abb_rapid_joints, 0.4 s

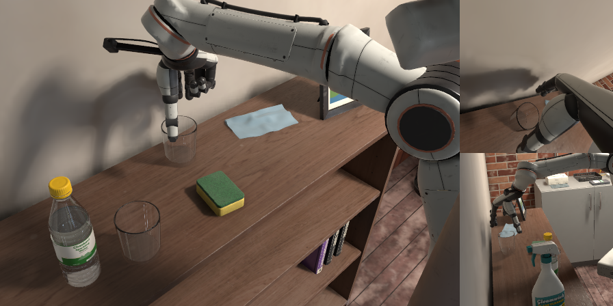R joints -57 19 76 -57 81 44, 496 493 1082, 0 0 -100, 100 -3 0, 136, tips 21 -14 176, 33 148 177, 9 149 178, -14 57 94, -31 55 84. Torso joints 423. Camera -340 378 1631, 79 0 -62, 3 -100 3
MoveAbsJ [-57.4,18.5,75.8,-56.6,80.9,44.1], vmax, fine, tool0;
g_MoveTo 136.3;
Set_thumb [21.3,-14.3,175.6];
Set_index [33.2,148.2,177.2];
Set_middle [8.8,148.9,178.1];
Set_ring [-14.3,57.4,93.9];
Set_little [-30.5,55.1,84.5];
Set_torso [423.0];

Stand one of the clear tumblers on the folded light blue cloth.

MoveAbsJ [-57.3,18.2,77.0,-56.5,79.6,45.2], vmax, fine, tool0;
g_MoveTo 106.8;
Set_thumb [21.6,4.7,177.2];
Set_index [34.0,130.0,178.5];
Set_middle [8.7,129.1,178.1];
Set_ring [-14.3,57.4,94.1];
Set_little [-30.2,55.1,84.4];
